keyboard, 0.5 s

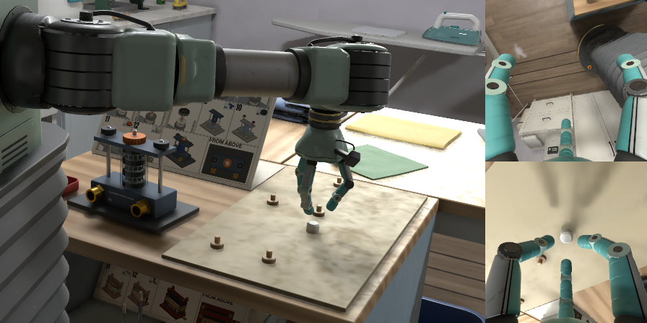R 169 502 1250, 0 100 -1, -100 0 0, 39, tips 0 -28 147, 24 14 147, -24 14 147. L -611 253 1231, 0 100 0, 99 0 -15, 142, tips 0 82 147, 71 -41 147, -71 -41 147. Base. Camera 1429, 2 33 95, 100 -7 0

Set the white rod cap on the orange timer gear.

R> f7
